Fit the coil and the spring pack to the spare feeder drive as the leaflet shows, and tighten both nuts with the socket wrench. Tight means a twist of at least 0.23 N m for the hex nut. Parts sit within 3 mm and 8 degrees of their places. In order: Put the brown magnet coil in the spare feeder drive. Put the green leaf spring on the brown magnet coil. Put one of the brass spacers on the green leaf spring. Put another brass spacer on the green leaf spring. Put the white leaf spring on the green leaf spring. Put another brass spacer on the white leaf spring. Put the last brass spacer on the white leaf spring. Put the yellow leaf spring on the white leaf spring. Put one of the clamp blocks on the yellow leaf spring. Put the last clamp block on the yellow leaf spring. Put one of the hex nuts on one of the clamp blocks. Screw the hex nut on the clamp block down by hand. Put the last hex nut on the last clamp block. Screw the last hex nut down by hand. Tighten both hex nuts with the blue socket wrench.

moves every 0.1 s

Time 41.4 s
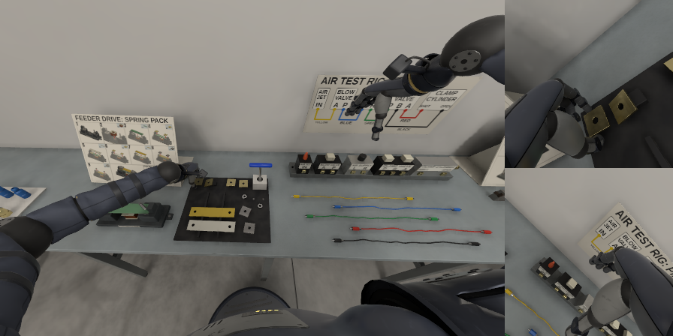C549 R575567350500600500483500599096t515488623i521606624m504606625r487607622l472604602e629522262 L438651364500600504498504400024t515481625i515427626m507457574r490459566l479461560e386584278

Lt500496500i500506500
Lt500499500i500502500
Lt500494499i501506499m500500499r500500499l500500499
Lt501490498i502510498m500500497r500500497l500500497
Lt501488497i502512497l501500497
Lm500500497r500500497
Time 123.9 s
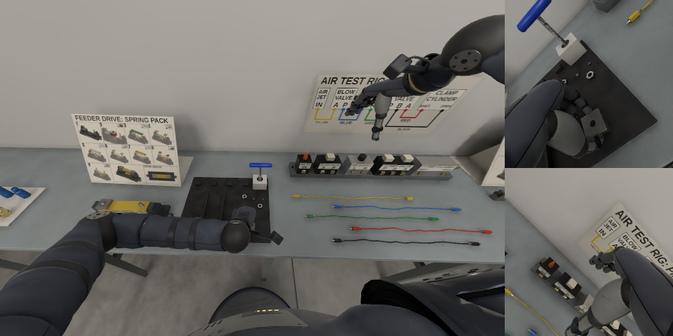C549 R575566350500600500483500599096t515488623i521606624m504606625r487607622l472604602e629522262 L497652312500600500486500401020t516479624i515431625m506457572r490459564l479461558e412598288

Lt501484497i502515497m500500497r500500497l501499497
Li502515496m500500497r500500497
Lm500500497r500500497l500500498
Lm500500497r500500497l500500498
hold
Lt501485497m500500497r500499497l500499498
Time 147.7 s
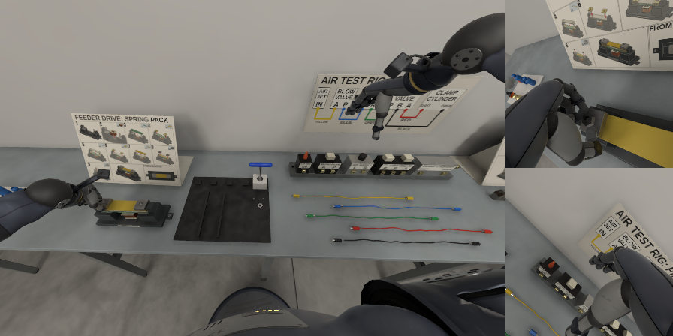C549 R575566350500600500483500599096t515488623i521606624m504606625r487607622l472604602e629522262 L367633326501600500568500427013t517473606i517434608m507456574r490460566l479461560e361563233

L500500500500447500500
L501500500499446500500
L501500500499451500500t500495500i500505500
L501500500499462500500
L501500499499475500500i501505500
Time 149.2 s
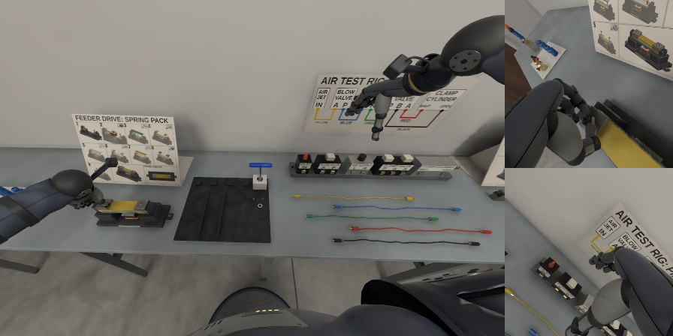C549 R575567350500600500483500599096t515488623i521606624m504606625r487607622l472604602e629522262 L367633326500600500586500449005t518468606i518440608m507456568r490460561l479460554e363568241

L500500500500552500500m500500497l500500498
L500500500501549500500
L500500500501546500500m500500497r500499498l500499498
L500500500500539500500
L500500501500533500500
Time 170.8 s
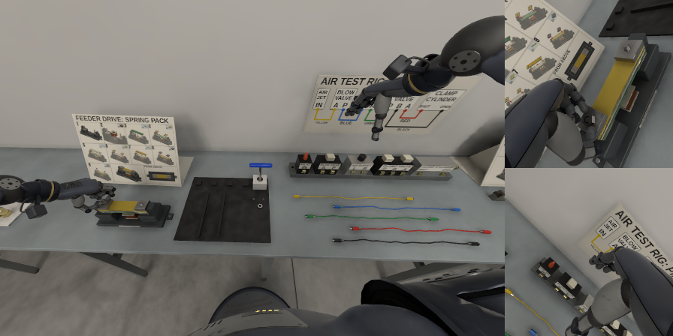C549 R575567350500600500483500599096t515488623i521606624m504606625r487607622l472604602e629522262 L367634327499600499448499414013t518473607i518433608m507457574r490460566l478461559e362568232

L500500499501463500500
L500500499501466499500
L501499499501468499500
L501500500501468500500
L500500500500466500500
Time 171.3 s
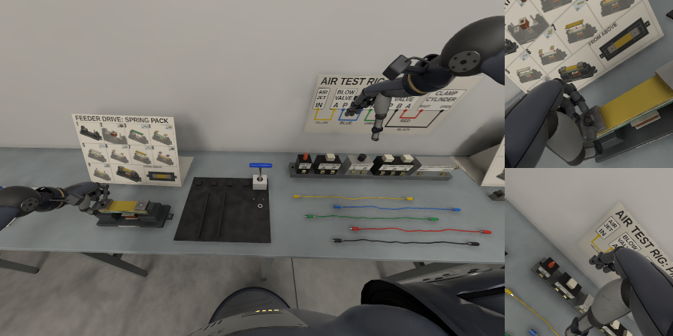C549 R575567350500600500483500599096t515488623i521606624m504606625r487607622l472604602e629522262 L367634327500600500503500400013t518473607i518433608m507457574r490460566l478461559e361563226

L500499500500465500500e501510503
L500499500500463500500
L499500500500455500500
L499500501500448500500
L500500500500444500500
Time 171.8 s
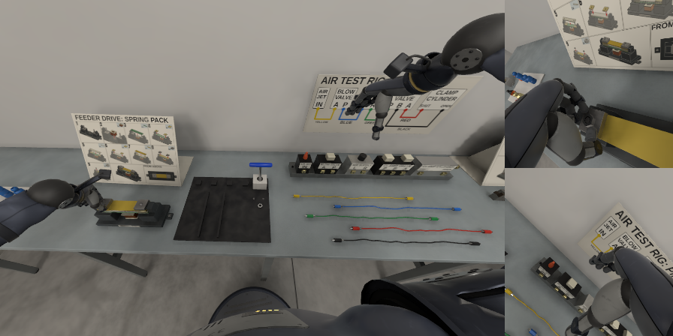C549 R575566350500600500483500599096t515488623i521606624m504606625r487607622l472604602e629522262 L367634326501600500576500435013t518473607i518433608m507457574r490460566l478461559e363571233

L501500500500445500500t500496500i500504500
L501500500499455501500t500495500i500505500
L501500500499468500500i501505500
L501500499499483500500t500497500i501505500
L501501499499494500500t500501500i501505500
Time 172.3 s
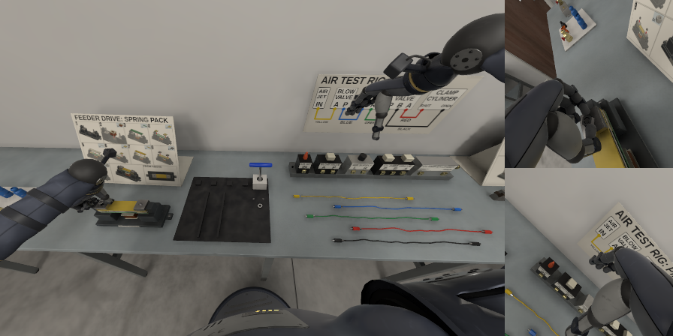C549 R575566350500600500483500599096t515488623i521606624m504606625r487607622l472604602e628522261 L367633326500600501600500500006t518468607i518438608m507457574r490460566l478461559e369582248

L500500499t500502499i500501499
Lt500499498i500503498m500500499r500499499l501500499
L501500500499502500500t500496498i500504497m500500497r500500497l501500497
L501500500500511500500i501505497
L500500500500524500500t500495498i501507497m500500497r500500497
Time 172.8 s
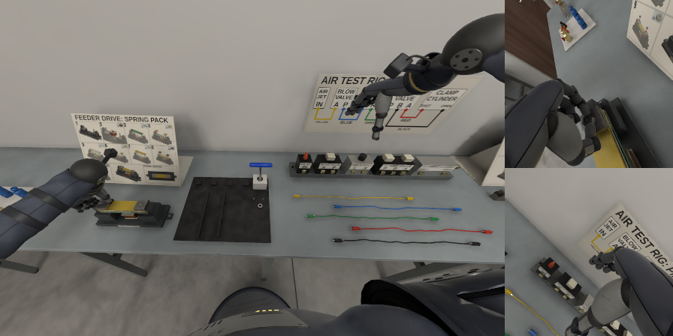C549 R575566350500600500483500599096t515488623i521606624m504606625r487607622l472604602e629522261 L367634326500600500600500494005t518468606i518440608m507457571r490460563l479461557e368582247

L499500500500538500500m500500497r500500497l501500498
L499500500500549500500m500500497l501499498
L500500500500554500500m500500497r500500497l500499498
L500501500500554500500m500500497r500500497l500500498
L500501500500548500500
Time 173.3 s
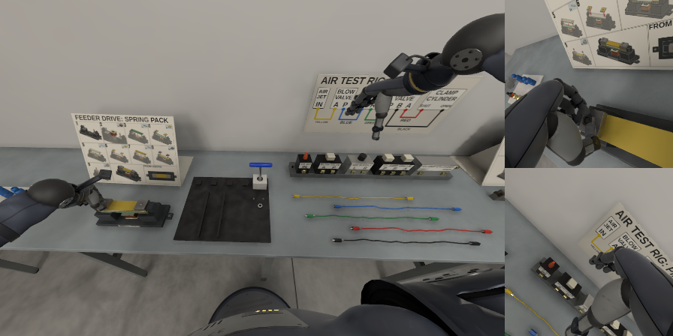C549 R575566350500600500483500599096t515488623i521606624m504606625r487607622l472604602e629522262 L367634327500600499560499420004t518468606i518440608m507457567r490460559l479460554e362570230

L500501500501541500500t500496498m500500497r500499498l500499498e497481487
L500501501501537500500
L500501501500535500500
L499501501500533500500m500499498r499499499l500499499
L499501501500532500500
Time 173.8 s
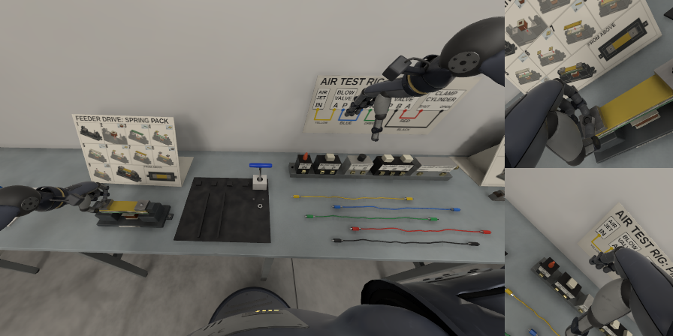C549 R575567350500600500483500599096t515488623i521606624m504606625r487607622l472604602e629522262 L367634327500600499501499400004t518468606i518440608m507457564r490459557l479459552e361565226

L499501501500534500500
L499501501500536500500m500499500r500499499
L500501501501538500500
L500501501500544500500
L500501501499550500500
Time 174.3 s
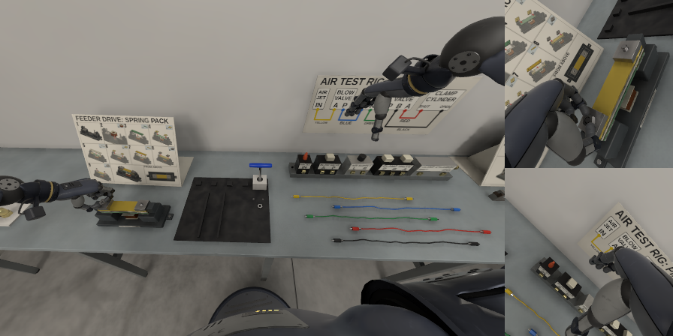C549 R575567350500600500483500599096t515488623i521606624m504606625r487607622l472604602e629522262 L367634327499600501439500420005t518468606i518440608m507455563r490458556l478458551e363572235

L500501501499554500500e515517552
L501501501499556500500
L501501501499556500500e522500562
L501501500499555500500r500499500
L501501500499548501500t500498499i501503499
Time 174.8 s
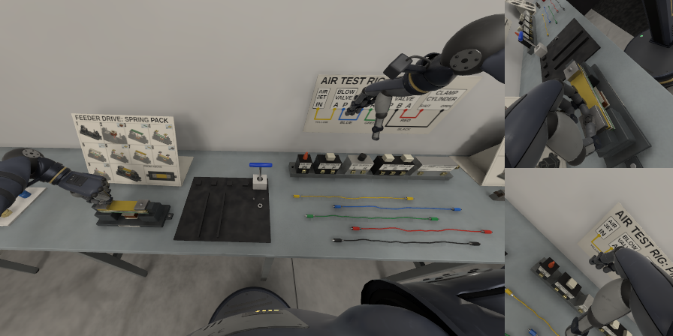C549 R575566350500600500483500599096t515488623i521606624m504606625r487607622l472604602e629522262 L368634327500600501400500508005t519468606i518440608m507455563r490458556l478458551e373575264

L500501500498536501500t500501500i500499500r500501500
L500500500498522500500t500502500i500498500r500501500
L500500500t499504500i499497500
L500500499499502501500t499505501i499496500
L500500499t500503500
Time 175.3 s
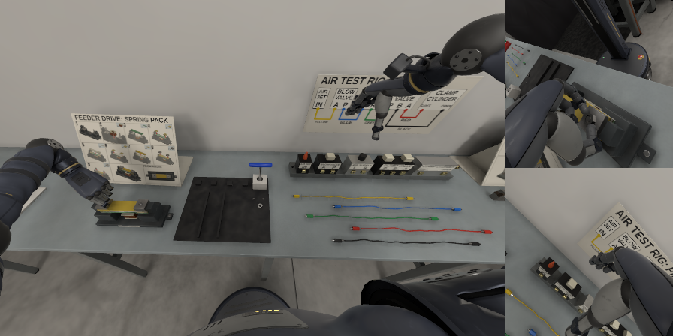C549 R575566350500600500483500599096t515488623i521606624m504606625r487607622l472604602e629522261 L368634327500600501414500551010t518471606i518436608m507455563r490458556l478458551e379574273

Lt500501500i500497500m500501504r500501502l500501501
Lm500501505r500502503l500500503
Lm500501505
L500500500500499500500t499500500m500501505l500501503
L499500500500491500500r500499504l500501502
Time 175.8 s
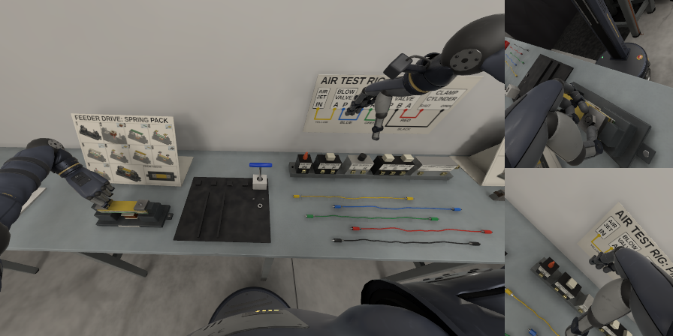C549 R575566350500600500483500599096t515488623i521606624m504606625r487607622l472604602e628522262 L368634327500600500414500551012t518472606i518434608m507456569r490460559l478459554e378574273

L499500500500480500500r500499504
L499500500500465500500l500500502e483502471
L499500500500453500500
L498500499501446499500l501500501
L499500499501444499500l501501501
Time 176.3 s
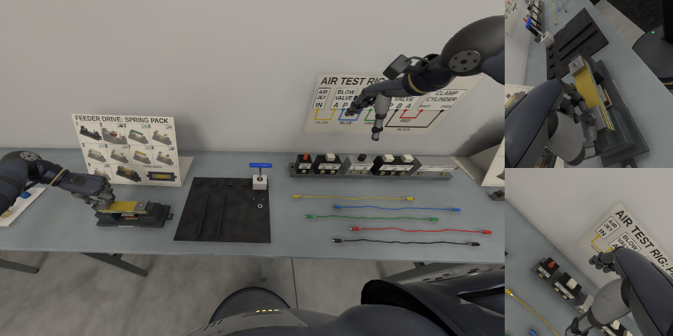C549 R575567350500600500483500599096t515488623i521606624m504606625r487607622l472604602e629522262 L367635327499600500401499486012t518472606i518434607m507457571r490459563l478459557e369576255

L499499499501443500500e479488439
L500499500501444500500i499499500
L500499499502450499500
L500500499502457499500m500500502r500500501l500500501
L500500499501462500500r500500502
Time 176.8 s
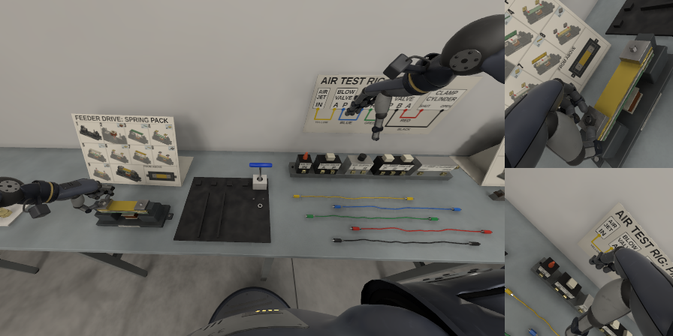C549 R575566350500600500483500599096t515488623i521606624m504606625r487607622l472604602e629522262 L367634327500600500448500415012t518472606i517433608m507457571r490459563l479460558e362568231

L501500500500465500500m499500502
L501500500501467499500m499499502l500500501
L501500500501468499500r500500501
L501500499500467500500i500501500
L500500499500464500500i500501500
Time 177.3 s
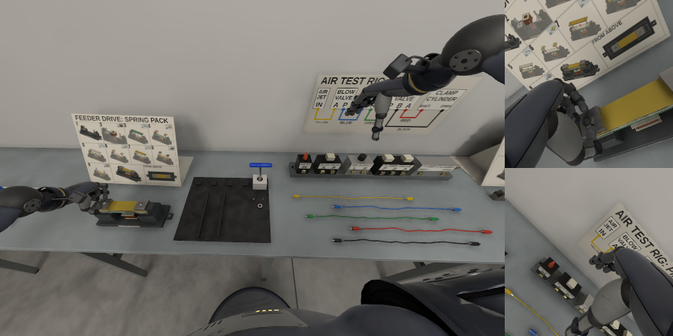C549 R575566350500600500483500599096t515488623i521606624m504606625r487607622l472604602e629522262 L367634327500600500515500401013t518473606i517433608m506456574r490460566l478460559e361564226

L500500500500461500500e502514505
L499499500500457500500
L499500500500451500500
L500500500500450500500t500495500i501505500
L501500500500458500500
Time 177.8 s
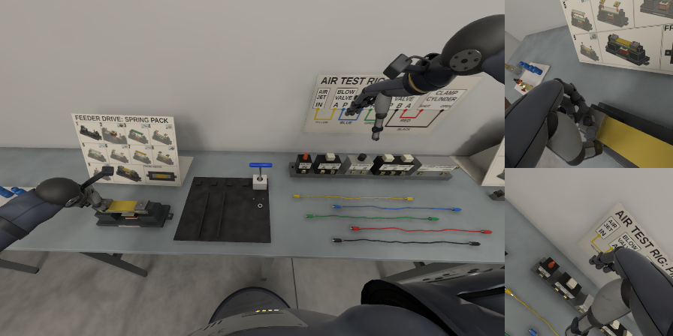C549 R575566350500600500483500599096t515488623i521606624m504606625r487607622l472604602e629522262 L367634326501600501577500436013t518473606i517433608m506456574r490460566l478460559e364575234

L500500500499471501500i501505500
L500500500499486501500i500505500
Lt500504500i500505500
Lt500502500i500501500
Lt500499499i500502498m500500499r500500499
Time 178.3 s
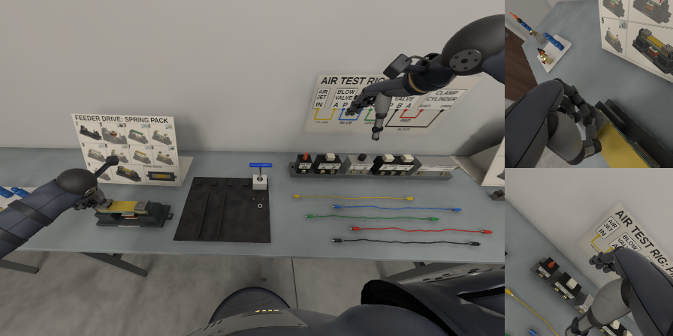C549 R575566350500600500483500599096t515488623i521606624m504606625r487607622l472604602e629522262 L367634326499600501594501467007t517470606i518440609m506456574r490460566l478460559e366580240

Lt501495498i501504497m500500497r500500497l501500498
Lt501495498i501505497
L501500500t500495498i501506497m500500497r500500497l501500497
Lt500495498i501507497m500500497r500500497
L501500500m500500497l500500498
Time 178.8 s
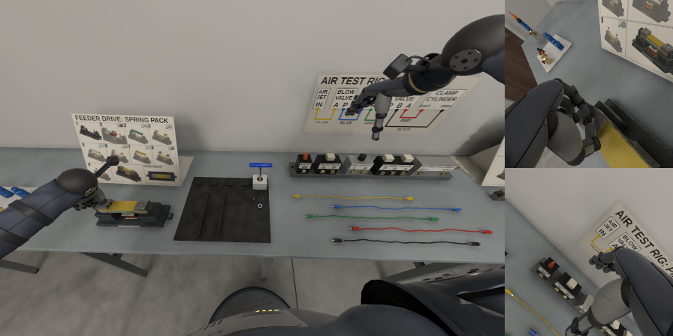C549 R575566350500600500483500599096t515488623i521606624m504606625r487607622l472604602e629522262 L367634326499600500594501466005t518468606i518440608m506456570r490460562l479460556e366580240

Lm500500497r500500497l500500498
Lm500500497l500500498
L501501500500501499500m500500497r500500497l500499498
L501501500500509500500
L501501500500521500500m500500497r500499498l500499498
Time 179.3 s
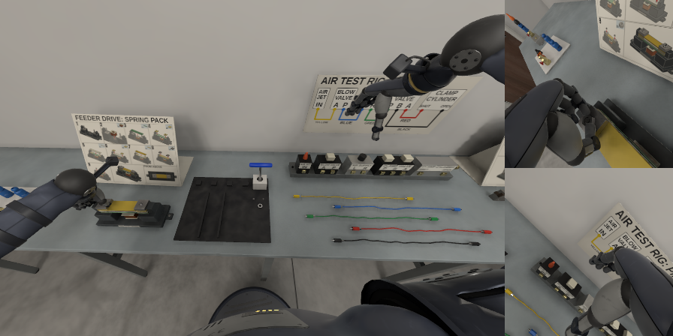C549 R575566350500600500483500599096t515488623i521606624m504606625r487607622l472604602e629522262 L367634326500600501592500462004t518467606i518440608m506456566r490460558l479460553e366579239

L500501500500536500500
L500501500500548500500
L500501500500549500500m500499499r499499499l500499499
L501501501500544500500
L501501500500540500500
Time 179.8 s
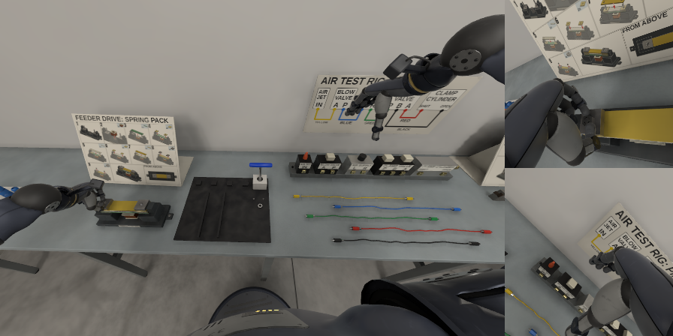C549 R575566350500600500483500599096t515488623i521606624m504606625r487607622l472604602e629522262 L367634327500600500539500408005t518467606i518440608m506455563r490458557l478458551e362568227

L500501500500536500500r500499499
L500501501500534500500
L500501501501533501500
L500501501501533501500e501504507
L500501501500535500500
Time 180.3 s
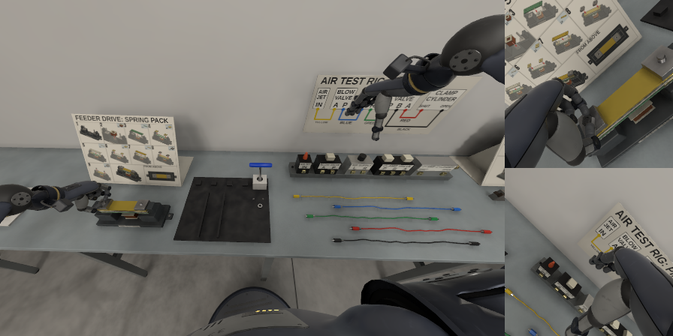C549 R575566350500600500483500599096t515488623i521606624m504606625r487607622l472604602e629522262 L367634327500600500476500403005t518468606i518440608m506455563r490458556l478458551e361567227

L500501502500536500500
L500501502500540500500
L500501502500548500500e509520538
L501501501500554500500
L501501501500556501500
